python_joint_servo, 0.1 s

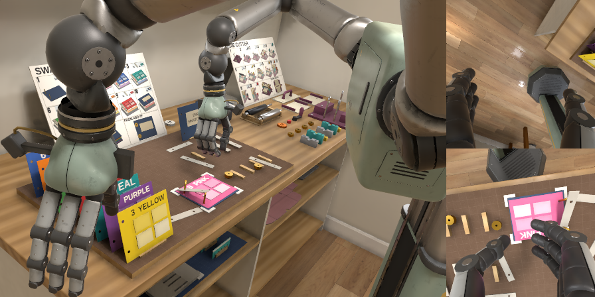R joints 115 46 -125 118 -66 21 98, 420 -220 132, -21 12 -97, 50 86 0, 31, tips 0 -25 145, 23 24 147, 0 24 146, -23 24 147. L joints -25 141 13 107 -54 36 -134, 495 403 268, 0 0 -100, 0 -100 0, 126, tips 0 76 145, 23 -74 147, 0 -74 147, -23 -74 147. Torso joints 731. Base. Camera 307 787 610, 9 -90 -43, -98 -16 14
right.servo_j([2.004, 0.811, -2.183, 2.051, -1.144, 0.367, 1.710])
right.gripper.move(0.031)
right.move_thumb(0.000, -0.025, 0.145)
right.move_index(0.023, 0.024, 0.147)
right.move_middle(0.000, 0.024, 0.146)
right.move_ring(-0.023, 0.024, 0.147)
left.servo_j([-0.433, 2.455, 0.221, 1.867, -0.940, 0.628, -2.331])
left.gripper.move(0.126)
left.move_thumb(0.000, 0.076, 0.145)
left.move_index(0.023, -0.074, 0.147)
left.move_middle(0.000, -0.074, 0.147)
left.move_ring(-0.023, -0.074, 0.147)
torso.move(0.731)
base.move(0.000, 0.000, 0.000)

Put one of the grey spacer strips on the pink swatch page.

right.servo_j([1.878, 0.658, -2.139, 1.853, -1.082, 0.467, 1.724])
right.gripper.move(0.032)
right.move_thumb(0.000, -0.026, 0.145)
left.servo_j([-0.434, 2.453, 0.220, 1.868, -0.939, 0.627, -2.331])
torso.move(0.733)
base.move(0.000, 0.000, 0.001)
